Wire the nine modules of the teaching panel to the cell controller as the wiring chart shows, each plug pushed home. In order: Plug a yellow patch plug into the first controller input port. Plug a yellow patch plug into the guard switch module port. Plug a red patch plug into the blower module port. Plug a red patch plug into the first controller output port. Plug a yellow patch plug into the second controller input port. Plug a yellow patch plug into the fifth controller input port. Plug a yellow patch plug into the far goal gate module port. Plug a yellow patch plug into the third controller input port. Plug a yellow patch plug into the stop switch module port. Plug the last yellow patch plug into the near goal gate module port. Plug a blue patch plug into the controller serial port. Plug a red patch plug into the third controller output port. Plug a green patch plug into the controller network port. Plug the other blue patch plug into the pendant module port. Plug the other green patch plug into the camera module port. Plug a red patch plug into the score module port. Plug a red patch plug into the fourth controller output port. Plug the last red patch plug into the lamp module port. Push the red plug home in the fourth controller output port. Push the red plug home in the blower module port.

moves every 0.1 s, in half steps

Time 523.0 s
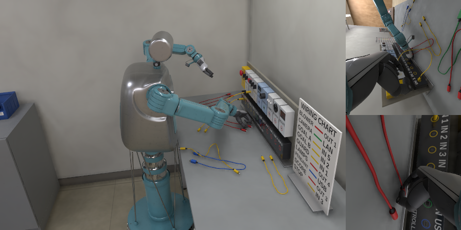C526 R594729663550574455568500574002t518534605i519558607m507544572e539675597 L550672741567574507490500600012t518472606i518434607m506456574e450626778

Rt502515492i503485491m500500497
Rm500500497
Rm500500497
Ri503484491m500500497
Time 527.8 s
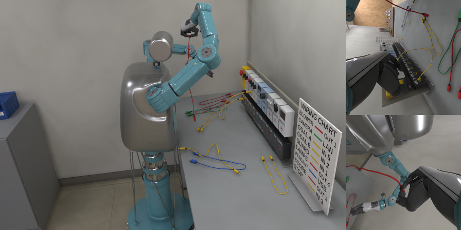C526 R517593693520575564404500529002t517534607i519557608m507545563e533600603 L550672741567574507490500600012t518472606i518434607m506456574e450625778

R499478501e485482507
Rt502515492i503485490e494494500 L500500500
Rt501511495i502489493m500500499
R501500499t501508496i502491494
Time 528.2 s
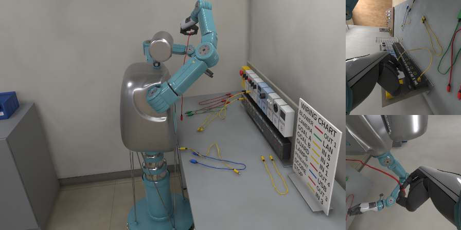C526 R517591693519575564404500528002t518534607i519557608m507545563e531597604 L550672741567574507490500600012t518472606i518434607m506456574e450626778

hold
hold
hold
hold
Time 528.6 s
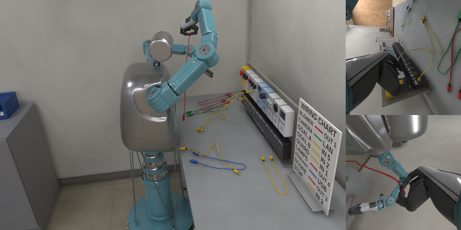C526 R517591693519575564404500528002t518534607i520557608m507545562e531597604 L550672741567574507490500600012t518472606i518434607m506456574e450626778

hold
hold
hold
hold
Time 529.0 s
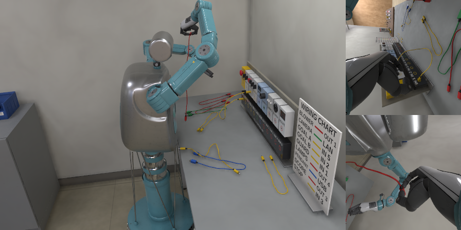C526 R517591693519575564404500528002t518534607i520557608m507545562e531597604 L550672741567574507490500600012t518472606i518434607m506456574e450626778

hold
hold
hold
hold
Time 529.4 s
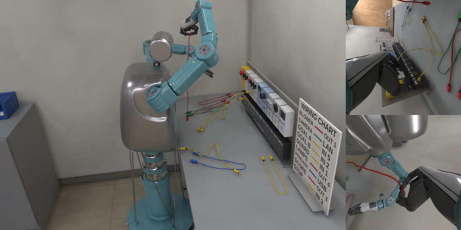C526 R517591693519575564404500528002t518534607i520557608m507545562e531597604 L550672741567574507490500600012t518472606i518434607m506456574e450626778

hold
hold
hold
hold
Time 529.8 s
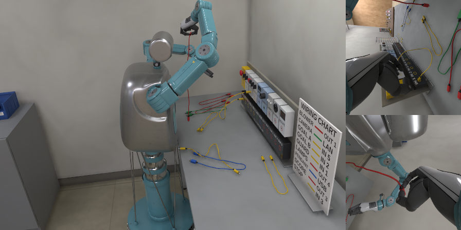C526 R517591693519575564404500528002t518534607i520557608m507545562e531597604 L550672741567574507490500600012t518472606i518434607m506456574e450626778

hold
hold
hold
hold
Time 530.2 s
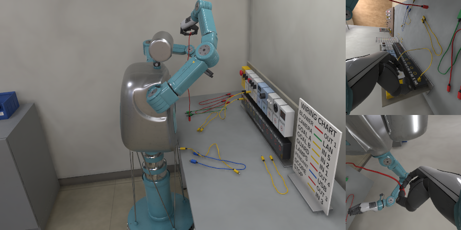C526 R517591693519575564404500528002t518534607i520557608m507545562e531597604 L550672741567574507490500600012t518472606i518434607m506456574e450626778

hold
hold
hold
hold
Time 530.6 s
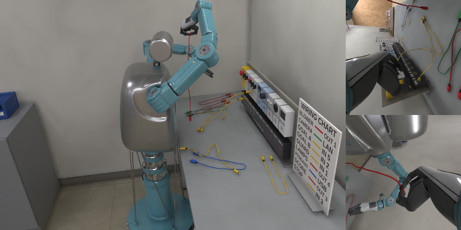C526 R517591693519575564404500528002t518534607i520557608m507545562e531597604 L550672741567574507490500600012t518472606i518434607m506456574e450626778

hold
hold
hold
hold
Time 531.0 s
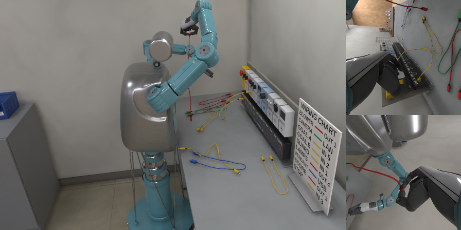C526 R517591693519575564404500528002t518534607i520557608m507545562e531597604 L550672741567574507490500600012t518472606i518434607m506456574e450626778

hold
hold
hold
hold
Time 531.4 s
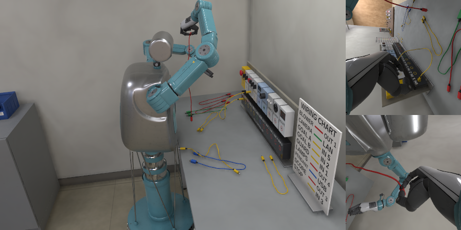C526 R517591693519575564404500528002t518534607i520557608m507545562e531597604 L550672741567574507490500600012t518472606i518434607m506456574e450626778

hold
hold
hold
hold
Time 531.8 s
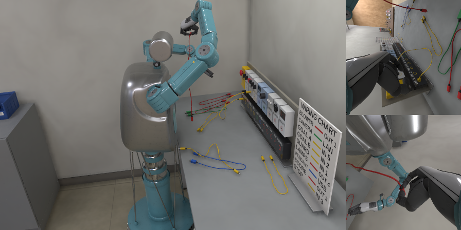C526 R517591693519575564404500528002t518534607i520557608m507545562e531597604 L550672741567574507490500600012t518472606i518434607m506456574e450626778

hold
hold
hold
hold
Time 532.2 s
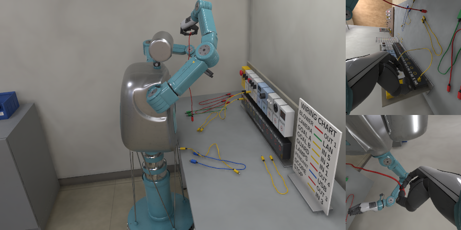C526 R517591693519575564404500528002t518534607i520557608m507545562e531597604 L550672741567574507490500600012t518472606i518434607m506456574e450626778

hold
hold
hold
Rt501507497
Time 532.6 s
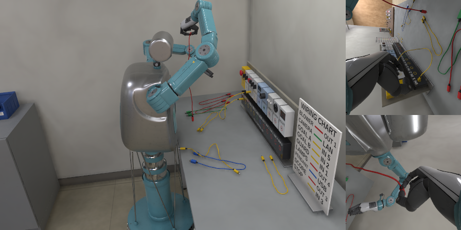C526 R517591693519575564404500528002t518534607i520557608m507545562e531597604 L550672741567574507490500600012t518472606i518434607m506456574e450626778

hold
hold
hold
hold
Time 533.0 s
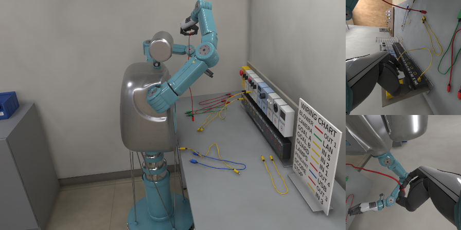C526 R517591693519575564404500528002t518534607i520556608m507545562e531597604 L550672741567574507490500600012t518472606i518434607m506456574e450626778

hold
hold
hold
R501498499
R514498491e500496486
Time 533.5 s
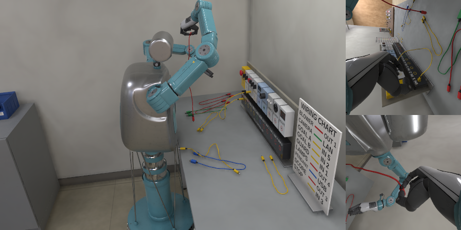C526 R517591693519575564404500528002t518534607i520556608m507545562e531597604 L550672741567574507490500600012t518472606i518434607m506456574e450626778

R526498481501504499500e504494476
R546498466501506499500
R563498455500508500500
R575498444499510501500
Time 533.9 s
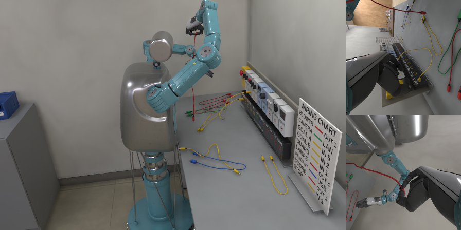C526 R526591686522574564405500532002t518534607i520556608m507545562e533598597 L550672741567574506490500600012t518472606i518434607m506456574e450626778

R581498439500512500500
R582500437500512500500
R582506437500514500500e510510454
R578520436499516499500t501508497
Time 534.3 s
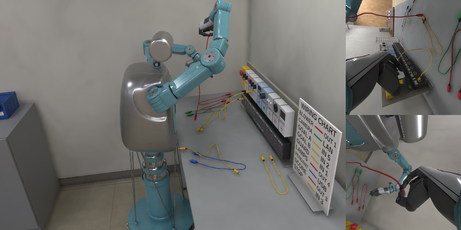C526 R544591673527574562409500541002t518534607i520556608m507545562e537601588 L550672741567574506490500600012t518472606i518434607m506456574e450626778

R572534433499518499500
R562548435500518500500
R554558435499520501500t502509496i501490493m500500501
R546562431499520501500t502511495i501488492e505546416
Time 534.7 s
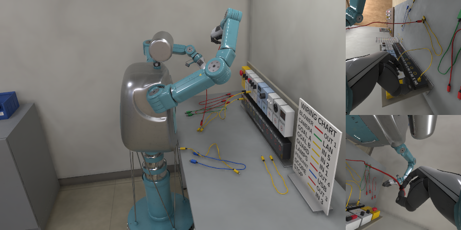C526 R558601658536574557415500553002t519534607i521556608m507545562e540609574 L550672741567574506491500600012t518472606i518434607m506456574e450626778

R542560427500520500500t502513494i501487491e498544415
R538556420500520500500t501514493i500486490e491542417
R535554417499520501500t501516491i502485489e484544418
R529556417499522501500t501517490e480542420
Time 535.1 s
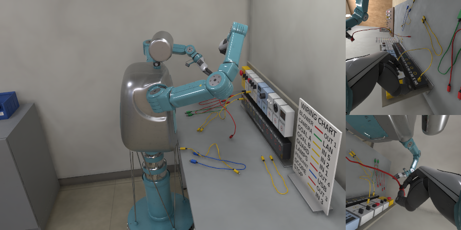C526 R566613641544574551424500565002t519533608i520556608m507545563e538619555 L550672741567574506491500600012t518472606i518434607m506456574e450625778

R528558419500522500500i503485489e471542423
R529564423499524499500e467544427
R528568427499524501500e462544430
R524574432499526501500e457542435
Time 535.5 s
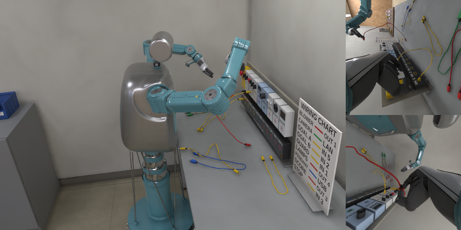C526 R573627624552574543437500578003t520533607i519556607m507545563e531628539 L550672741567574506491500600012t518472606i518434607m506456574e450626778

R522578436500528500500e453540439
R521582440500528500500e451536445
R520586442500528500500
R520588444499528501500
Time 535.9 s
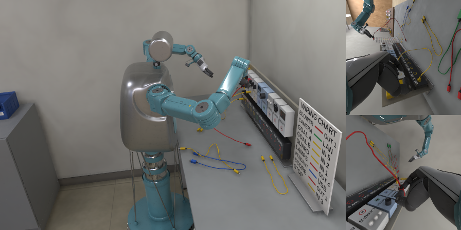C526 R578644610560574531454500589003t520533608i519556607m507545563e520637527 L550672741567574506491500600012t518472606i518434607m506456574e450625778

R520586447499528501500
R519588449500528500500
R519588449500528500500t500516492i503486491
R523588450500528500500t499512494i502490493m500500499
